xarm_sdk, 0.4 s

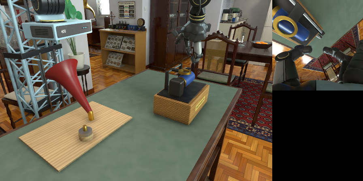R 842 1 232, -4 34 -94, -42 84 33, 32, tips 0 -29 158, 30 124 157, 0 26 160, -30 125 157. Base. Camera 863 -894 446, -28 87 -41, 95 31 -1
arm.set_servo_cartesian([842.2, 0.9, 232.4, 160.8, 6.2, -155.6])
arm.set_gripper_position(179)
arm.move_thumb(0.0, -28.8, 158.2)
arm.move_index(30.3, 124.4, 157.0)
arm.move_middle(0.0, 26.5, 159.9)
arm.move_ring(-30.3, 124.8, 156.7)
base.move(0.0, 0.0, 0.0)

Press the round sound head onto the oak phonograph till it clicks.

arm.set_servo_cartesian([852.9, -41.5, 264.1, 150.6, 2.7, -170.6])
arm.move_thumb(0.0, -28.5, 158.2)
arm.move_middle(0.0, 27.0, 160.2)
arm.move_ring(-30.3, 125.8, 156.5)
